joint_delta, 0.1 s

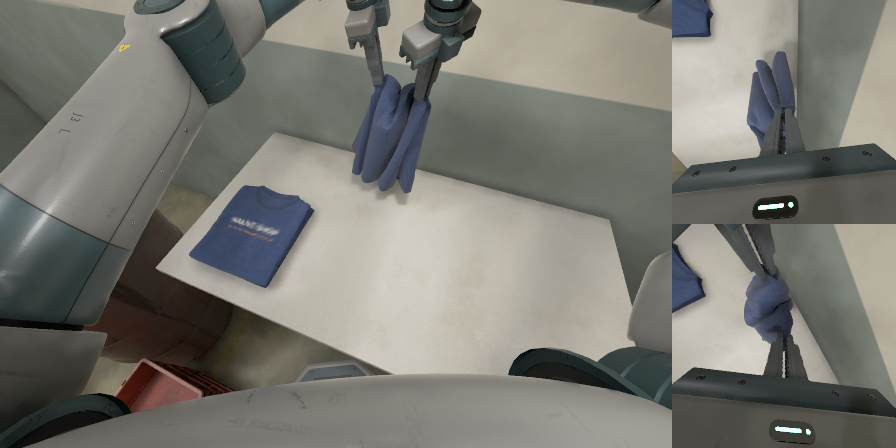R joints 112 40 -101 100 -95 88 -144, 693 -258 1251, 33 -15 -93, 35 -90 27, 5. L joints 99 -10 -82 37 97 -81 -66, 778 -171 1250, 15 -33 -93, 90 -35 27, 6. Torso joints 846. Base. Head -5 55. Camera 133 -8 1559, 57 -5 -82, -9 -100 0

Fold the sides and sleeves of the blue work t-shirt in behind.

R501498500500499501504495 L500505500507500501503499 B467479431 E499500
